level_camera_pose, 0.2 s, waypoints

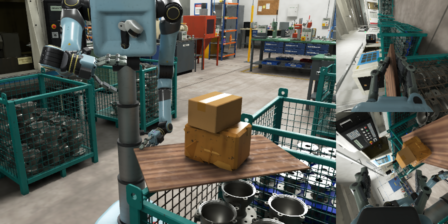R -160 208 1032, 93 31 21, -37 87 33, 104. L -132 649 1384, -50 20 -84, 10 98 17, 10. Camera 1489, 0 31 95, 100 0 0
R460552508593531521463587533104 L467662596450520416510598517010

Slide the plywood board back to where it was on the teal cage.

L476662598453520414510598518000
